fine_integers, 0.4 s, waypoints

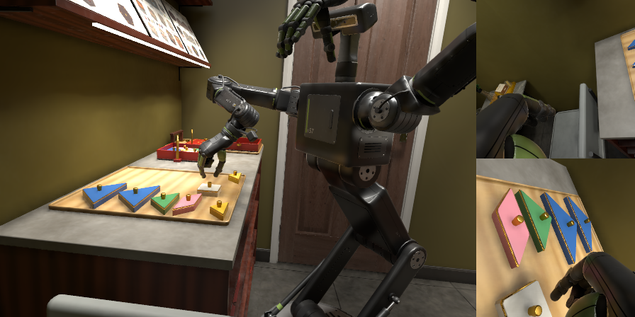R 423 -119 931, 0 -26 -97, 100 0 0, 13, tips 15 27 124, 15 66 126, 6 43 75, -10 40 66, -21 39 60. L 343 255 1275, 0 0 -100, -100 0 0, 96, tips 15 12 123, 21 -106 124, 4 -106 125, -13 -107 122, -28 -104 102. Base. Camera 705 789 1196, -38 -90 -22, -93 38 4
42337,-11923,93106,20799,20884,-2769,1329,1466,2667,12439,1486,6643,12575,618,4349,7452,-997,4041,6604,-2147,3922,5978,34307,25542,127502,22213,-22181,12,9600,1503,1197,12309,2112,-10565,12424,400,-10619,12530,-1256,-10691,12154,-2816,-10436,10223,0,0,0

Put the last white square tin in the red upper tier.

42330,-12039,90182,20888,20795,-2786,1339,1473,2676,12439,1456,6681,12573,611,4340,7452,-997,4040,6612,-2136,3924,5987,34334,25543,127494,22223,-22191,0,9600,1503,1197,12309,2112,-10565,12424,400,-10619,12530,-1257,-10691,12154,-2817,-10436,10223,0,4,2
